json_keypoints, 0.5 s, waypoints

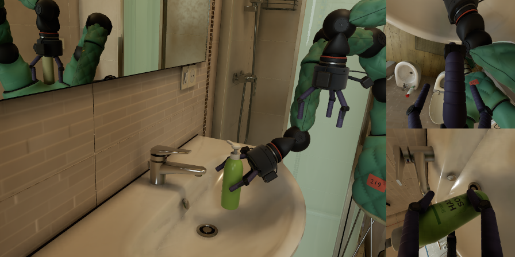R 709 -120 912, 86 -9 -50, -48 -46 -75, 73. L 495 -19 1110, 0 0 -100, 0 -100 0, 102. Camera 1144 615 1327, -38 -88 -30, -92 38 6
{"right": {"points": [605.6, -109.4, 971.3, 731.5, -98.8, 946.7, 686.9, -141.5, 876.8]}, "left": {"points": [495.3, -19.0, 1230.3, 495.0, -79.9, 1110.3, 495.0, 42.1, 1110.4]}}

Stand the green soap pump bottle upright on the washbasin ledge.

{"right": {"points": [502.7, -214.7, 1033.4, 620.2, -247.1, 1002.0, 574.9, -268.2, 945.3]}, "left": {"points": [495.0, -18.9, 1230.4, 494.8, -79.8, 1110.3, 494.8, 42.2, 1110.4]}}
